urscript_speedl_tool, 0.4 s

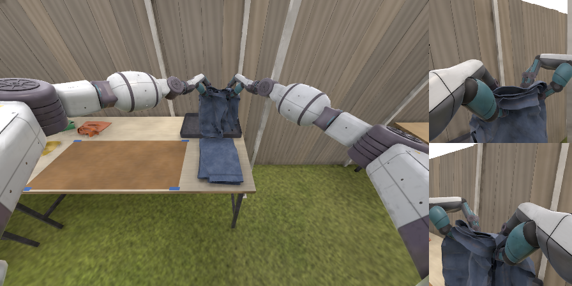R 74 339 823, -64 70 32, -19 -55 82, 7, tips 19 35 154, 33 60 154, 6 64 155. L -20 340 823, 64 70 32, -18 54 -82, 7, tips 21 -36 155, 31 -63 155, 5 -64 156. Base. Head 0 42. Camera 1550, 0 67 74, 100 0 0

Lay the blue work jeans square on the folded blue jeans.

speedl(in_tool([-0.031, -0.016, 0.045, -0.01, 0.00, -0.01]), a=5) # right
rq_move(255) # right
set_thumb([0.000, 0.000, 0.000]) # right
set_index([0.000, 0.000, 0.000]) # right
set_middle([0.000, 0.000, 0.000]) # right
speedl(in_tool([-0.036, 0.017, 0.043, 0.01, 0.00, 0.01]), a=5) # left
rq_move(255) # left
set_thumb([0.000, 0.000, 0.000]) # left
set_index([0.000, 0.000, 0.000]) # left
set_middle([0.000, 0.000, 0.000]) # left
set_base([0.000, 0.000, 0.000])
set_head([0.00, 0.00])
